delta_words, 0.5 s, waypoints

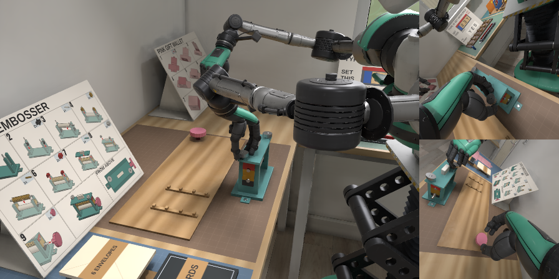R 28 381 1203, 0 100 -1, -58 -1 -81, 28, tips 15 25 124, 23 69 126, 6 68 126, -10 40 66, -21 39 60. L 88 431 859, -1 100 -1, -70 -1 -71, 29, tips 15 -25 125, 24 -69 126, 6 -69 125, -9 -40 66, -21 -39 59. Base. Camera 1295, 0 42 91, 100 -1 0

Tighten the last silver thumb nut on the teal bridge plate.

R right 0 close 1t499499500i500500500m500500500r500500499l500500500 L right 0 tipaway 1 ccw 54t499499500i500500500m500500500r500500500l500500499 B500500500
